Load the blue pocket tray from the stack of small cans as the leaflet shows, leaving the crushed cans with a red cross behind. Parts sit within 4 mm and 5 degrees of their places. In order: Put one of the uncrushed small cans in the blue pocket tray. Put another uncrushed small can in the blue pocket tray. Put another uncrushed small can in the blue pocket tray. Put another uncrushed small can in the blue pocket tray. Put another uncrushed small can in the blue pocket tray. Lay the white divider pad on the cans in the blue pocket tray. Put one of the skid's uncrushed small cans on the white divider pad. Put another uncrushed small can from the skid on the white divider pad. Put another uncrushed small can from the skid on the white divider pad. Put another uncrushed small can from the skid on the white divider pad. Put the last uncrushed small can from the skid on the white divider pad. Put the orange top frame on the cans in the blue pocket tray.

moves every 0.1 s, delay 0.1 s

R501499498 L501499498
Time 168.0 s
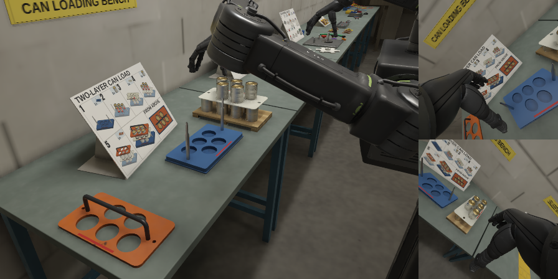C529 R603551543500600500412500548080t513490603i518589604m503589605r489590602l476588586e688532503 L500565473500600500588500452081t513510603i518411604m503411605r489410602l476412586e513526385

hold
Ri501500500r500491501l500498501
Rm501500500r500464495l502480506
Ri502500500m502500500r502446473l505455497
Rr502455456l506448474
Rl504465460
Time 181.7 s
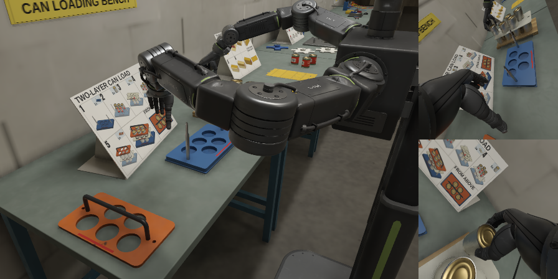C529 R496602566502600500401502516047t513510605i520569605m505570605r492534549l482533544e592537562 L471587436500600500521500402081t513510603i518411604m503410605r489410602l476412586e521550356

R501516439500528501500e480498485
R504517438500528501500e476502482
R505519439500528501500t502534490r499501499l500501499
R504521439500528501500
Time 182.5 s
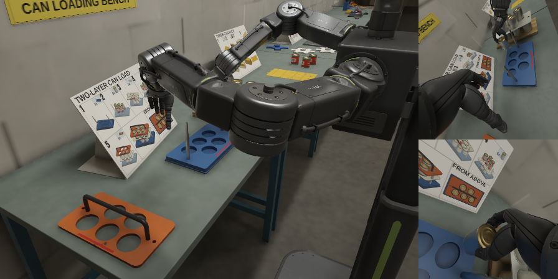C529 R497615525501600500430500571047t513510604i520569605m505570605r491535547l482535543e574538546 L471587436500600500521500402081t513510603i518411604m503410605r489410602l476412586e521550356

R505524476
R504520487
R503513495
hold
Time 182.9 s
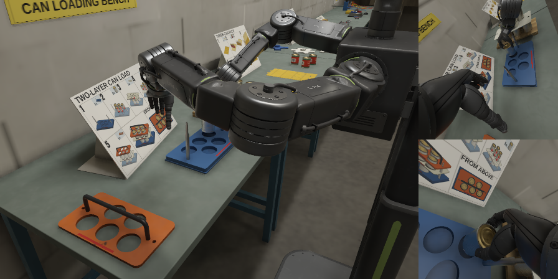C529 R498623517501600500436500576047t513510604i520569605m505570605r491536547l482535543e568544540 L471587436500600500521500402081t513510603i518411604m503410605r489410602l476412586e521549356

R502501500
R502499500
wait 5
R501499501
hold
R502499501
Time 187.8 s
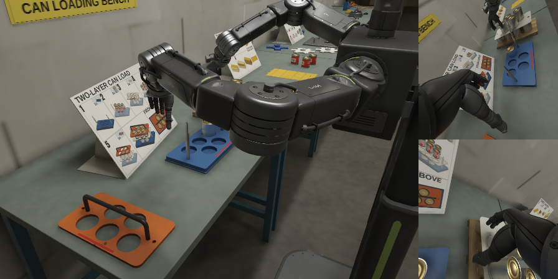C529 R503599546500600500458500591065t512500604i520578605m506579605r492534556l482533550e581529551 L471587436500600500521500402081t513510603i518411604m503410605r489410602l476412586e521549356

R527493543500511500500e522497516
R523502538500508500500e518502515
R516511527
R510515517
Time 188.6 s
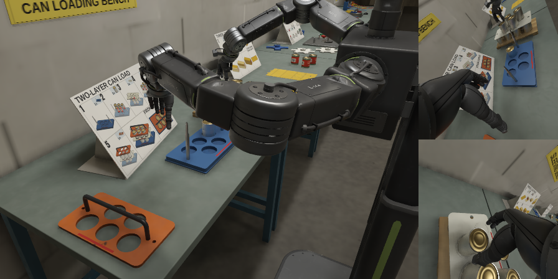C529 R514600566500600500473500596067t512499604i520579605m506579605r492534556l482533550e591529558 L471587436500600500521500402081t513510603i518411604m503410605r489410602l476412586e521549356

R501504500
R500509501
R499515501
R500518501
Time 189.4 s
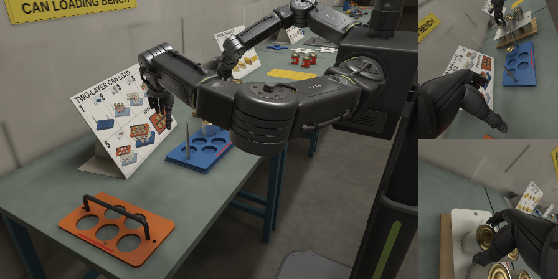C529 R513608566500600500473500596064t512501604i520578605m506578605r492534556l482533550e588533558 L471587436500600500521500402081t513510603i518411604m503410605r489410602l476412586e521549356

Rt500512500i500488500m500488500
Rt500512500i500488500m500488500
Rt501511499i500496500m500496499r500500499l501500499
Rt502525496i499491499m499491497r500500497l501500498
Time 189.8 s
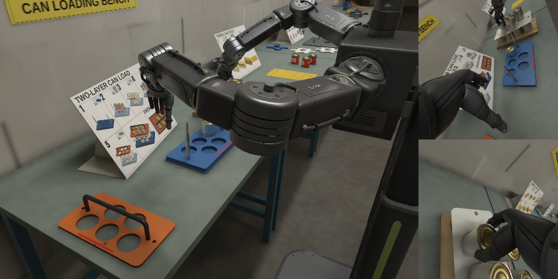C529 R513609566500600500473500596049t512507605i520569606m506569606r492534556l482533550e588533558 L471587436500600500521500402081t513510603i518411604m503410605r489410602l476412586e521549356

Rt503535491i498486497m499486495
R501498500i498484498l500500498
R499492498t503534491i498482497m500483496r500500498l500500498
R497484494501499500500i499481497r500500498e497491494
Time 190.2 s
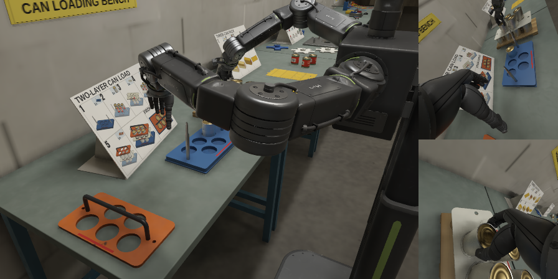C529 R513608566500600500473500596047t513510604i520570605m505570605r492534553l482533547e588533558 L471587436500600500521500402081t513510603i518411604m503410605r489410602l476412586e521549356

R492480484501495500500r500500498l501500498e495488491
R487480473500490500500e491489489
R479486461500485500500r500500498l500500498e486494486
R473491453500480500500e481498483
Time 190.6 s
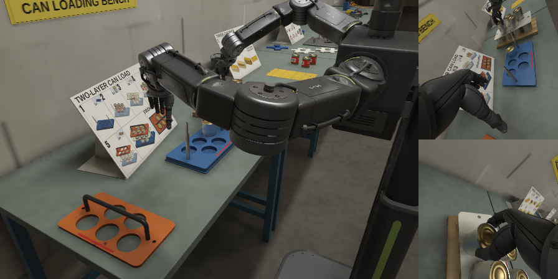C529 R510603560500600501467500594047t513510605i521570605m505569605r492534551l483533546e587530556 L471587436500600500521500402081t513510603i518411604m503410605r489410602l476412586e521550356

R470497448500476500500e479501482
R471500446500472501500r500501498l500501499e480503483
R475501448500470501500e483504486
R480501451499469501500e487504489
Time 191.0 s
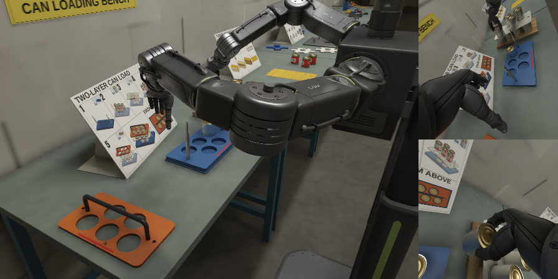C529 R498602540500600501438499578047t513510605i521570605m505569605r492535549l482534544e579530549 L471587436500600500521500402081t513510603i518411604m503410605r489410602l476412586e521550356

R487501455499468500500
R494501456499468500500r500501499l500501499
R504502454500468500500
R514503450500469501500
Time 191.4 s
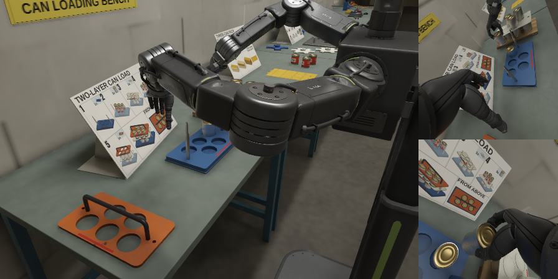C529 R495603524500600501413500550047t513510605i521570605m505569605r492535548l482535543e577531547 L471587436500600500521500402081t513510603i518411604m503410605r489410602l476412586e521550356

R523506448499471501500e503497502
R529511450499475500500e501499501
R530524458499482500500e496507499
R526537468499489500500
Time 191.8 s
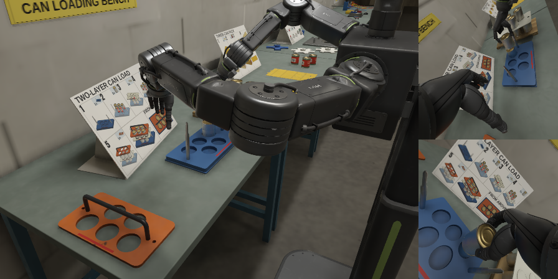C529 R502606509500600501403499524047t513510605i521570605m505569605r492536547l482535543e578530548 L471587436500600500521500402081t513510603i518411604m503410605r489410602l476412586e521549356

R518543479499494500500
R512541488
R507533495
R505525498
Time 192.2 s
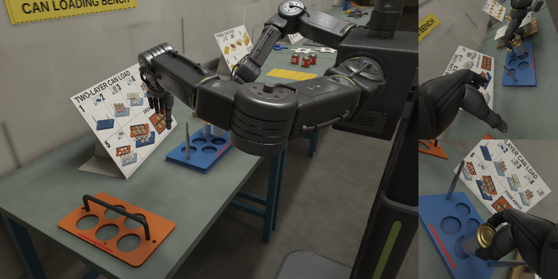C529 R507620502500600501401500517047t513510605i521570605m505569605r492536547l482535543e575537547 L471587436500600500521500402081t513510603i518411604m503410605r489410602l476412586e521550356

R503514499
hold
hold
hold
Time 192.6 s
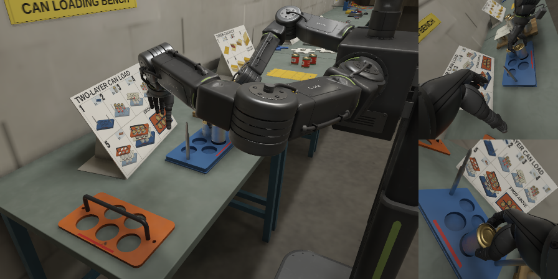C529 R508625501500600501401500517047t513510605i521570605m505569605r492536547l482535543e573542548 L471587436500600500521500402081t513510603i518411604m503410605r489410602l476412586e521550356

R502503500e497499496
R502507499e496503496
R502510498
R502511499
R502512499
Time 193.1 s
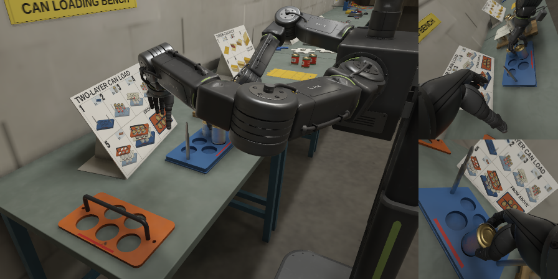C529 R508627501500600501401499517047t513510605i521570605m505569605r492536547l482535543e573543547 L471587436500600500521500402081t513510603i518411604m503410605r489410602l476412586e521550356

R501511500
R501507500
hold
hold
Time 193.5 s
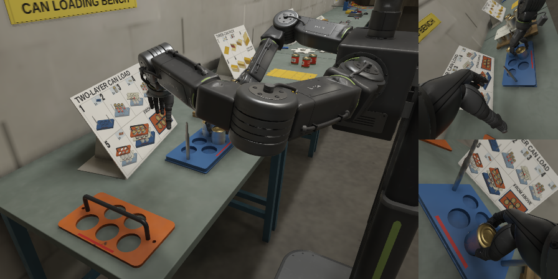C529 R508631501500600501401500517047t512510605i521570605m505569605r492536547l482535543e572546547 L471587436500600500521500402081t513510603i518411604m503410605r489410602l476412586e521550356

hold
R501499500
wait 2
Ri497481497m500483496
hold
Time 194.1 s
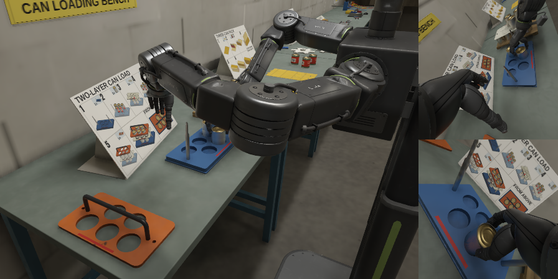C529 R508631501500600501401500517047t512510605i520570605m505569605r492536547l482535543e572546546 L471587436500600500521500402081t513510603i518411604m503410605r489410602l476412586e521550356

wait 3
Rt504532492i498482497m500484496
Rt502516498i499491500m500492499
Rt500499500i500501500m500500501
Rm500501500
Rt500499500i500502500m500502500
Rt500499500i500502500
Rt500498500i500503500m500503500
Rt500491500i500507500m500507500r500499503l500500502
Rt500494500i500505500l500498504
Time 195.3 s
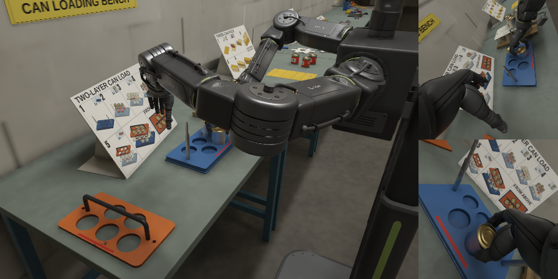C529 R508631501500600501401500517053t512507605i520573605m505572606r492536547l482535543e572546546 L471587436500600500521500402081t513510603i518411604m503410605r489410602l476412586e521550356

Rt500496500i500502500m500503500l500499503
Rt501501500i500499500m500499500r500499505l501498504
R502495501l500500502
R502489501
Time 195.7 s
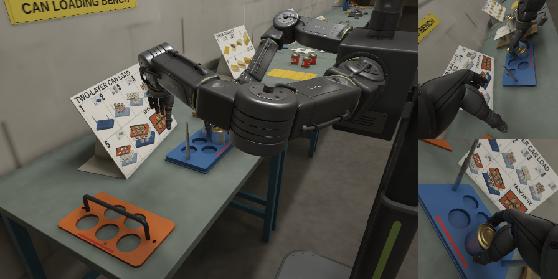C529 R508631501500600501401500517063t512501605i520577605m505577606r492534552l482533547e572546547 L471587436500600500521500402081t513510603i518411604m503410605r489410602l476412586e521550356

R503478504r500500502l500500501
R504468508l501499502
R506459517e519469511
R509454529500501500500m500501500e527465515
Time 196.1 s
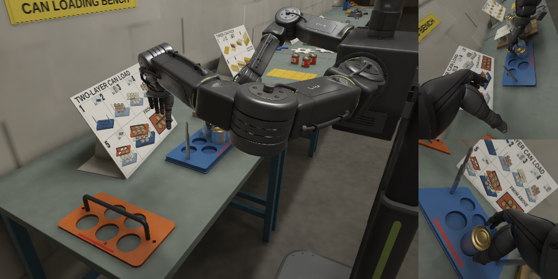C529 R508625502499600501401499517062t513502605i520577606m505576606r492534555l482533549e574542548 L471587436500600500521500402081t513510603i518411604m503410605r489410602l476412586e521550356

R512455540
R515460549500502500500t500499500i500501500
R516466554500502499500
R517469557500502499500m500501500
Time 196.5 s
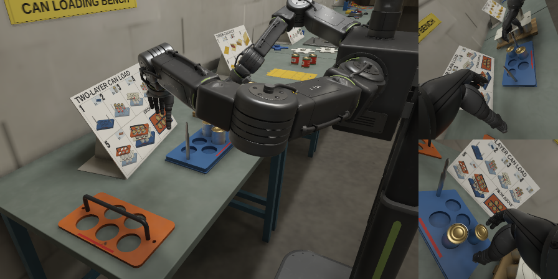C529 R511610514499600501402499518062t513502605i520577606m505577606r492534555l482533550e585531555 L471587436500600500521500402081t513510603i518411604m503410605r489410602l476412586e521550356

R519472558500503499500t500499500i500501500m500502500e548498527
R522475558500504500500t500499500e549502525
R526479556500504500500t500499500i500501500e550512525
R528484555500504500500t500499500e549514521
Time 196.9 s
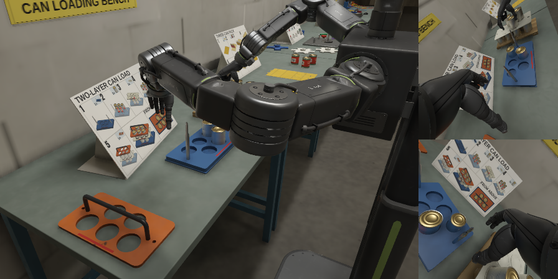C529 R517600533500600500402500521065t513501605i520578606m505579606r492534555l482533550e602529564 L471587436500600500521500402081t513510603i518411604m503410605r489410602l476412586e521550356

R528490551
R525498546500502499500
R519506535
R513513523e514518507
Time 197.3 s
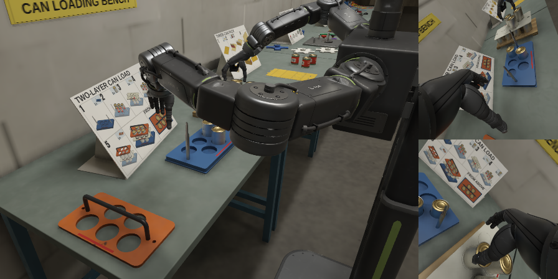C529 R526596551500600500403500524066t513500605i520579606m505579606r492534555l482533550e618533571 L471587436500600500521500402081t513510603i518411604m503410605r489410602l476412586e521550356

R507513512e508517506
R504509505e502511503
hold
hold
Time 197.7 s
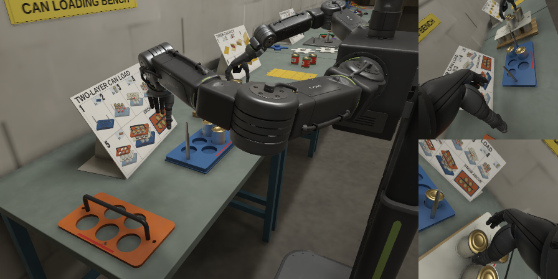C529 R529600557500600500403500525066t513500605i520579606m505579606r492534555l482533550e622538573 L471587436500600500521500402081t513510603i518411604m503410605r489410602l476412586e521550356

hold
R501499500
hold
R501503500
R502508500
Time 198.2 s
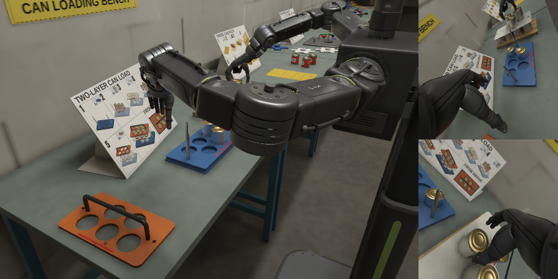C529 R529600557500600500403500525066t513500605i520579606m505579606r492534555l482533550e622539573 L471587436500600500521500402081t513510603i518411604m503410605r489410602l476412586e521550356

R502513500500500501500
R502518500
R501518499
R501517499
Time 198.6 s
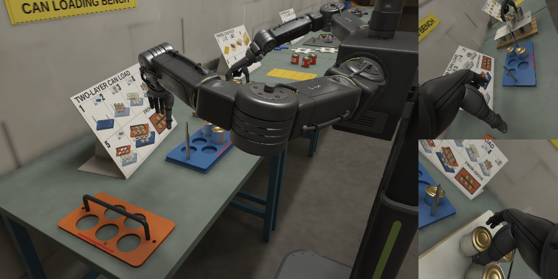C529 R529605557500600500403500525066t513500605i520579606m505579606r492534555l482533550e622540573 L471587436500600500521500402081t513510603i518411604m503410605r489410602l476412586e521550356

R501511499
R501506499
hold
hold
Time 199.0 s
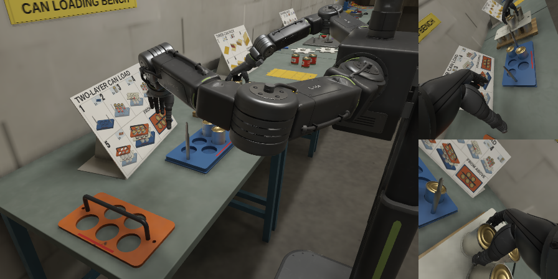C529 R529609557500600500403500525066t513500605i520579606m505579606r492534555l482533550e621542573 L471587436500600500521500402081t513510603i518411604m503410605r489410602l476412586e521550356

Rt500505500i500495500m500494500
Rt500511500i500489500m500489500
Rt500511500i500489500m500489500
Rt500511500i500489500m500488500
Rt500500499i500501500m500499500
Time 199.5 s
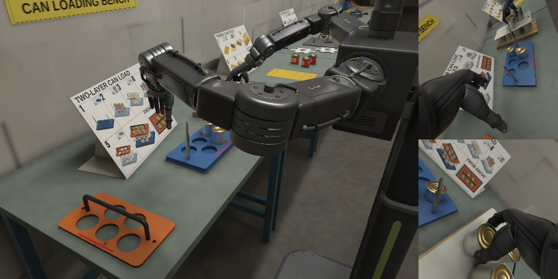C529 R529609557500600500403500525050t513507605i520570606m505571606r492534555l482533550e621543573 L471587436500600500521500402081t513510603i518411604m503410605r489410602l476412586e521550356

Rt501514499i499496499m500494498r500500499l500500499
Rt502527495i498490498m500489496r500500497l500500498
Rt502534492i498484497m500484495
R500494499t502532493i499485498l501500498
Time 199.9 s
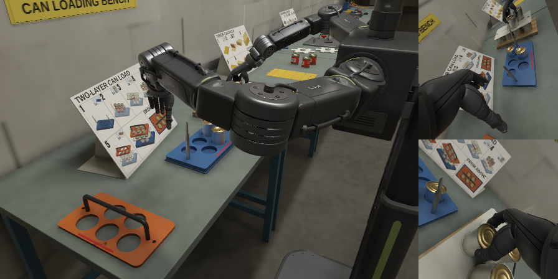C529 R529609557500600500403500525047t513509604i520569605m505569605r492534554l482533548e621543573 L471587436500600500521500402081t513510603i518411604m503410605r489410602l476412586e521550356

R497487498t502534491i499482497m500481495r500500498l501500498
R489480491500501500500r500500498
R480478483500503500500m499481495r500500498l500500498
R468480473500505500500e460484488
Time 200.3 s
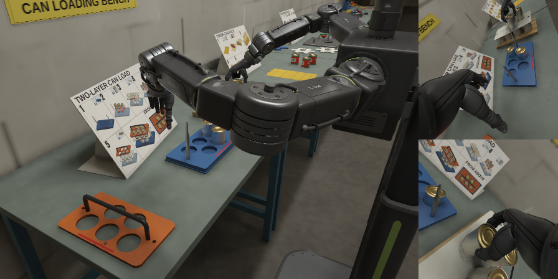C529 R527605556500600500403500526047t513509605i521569605m506569605r492534551l483533546e620541573 L471587436500600500521500402081t513510603i518411604m503410605r489410602l476412586e521550356

R458485467501506500500r500500498l500500498e447484482
R451489461501508501500e439487476
R450493458500509501500e437492471
R452496455500512501500r499501498l500501499e437496466
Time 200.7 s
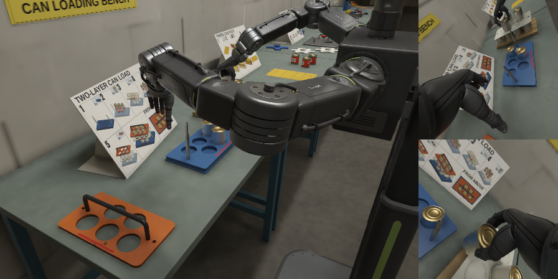C529 R510600543500600500406500534046t513509605i521569605m505569605r492533549l483533544e599535565 L471587436500600500521500402081t513510603i518411604m503410605r489410602l476412586e521550356

R455499454500515501500e439499461
R462502451500518501500e442501457
R470505446500519501500e447504455
R478509442500517501500e453505454
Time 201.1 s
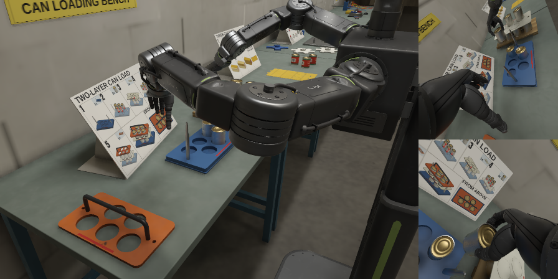C529 R497600528500600500413500549046t513509605i521568605m505569605r491534548l482534544e584535555 L471587436500600500521500402081t513510603i518411604m503410605r489410602l476412586e521550356

R483513440500514501500e457509453
R487523445500510501500e463515456
R490534454500506501500
R494543468
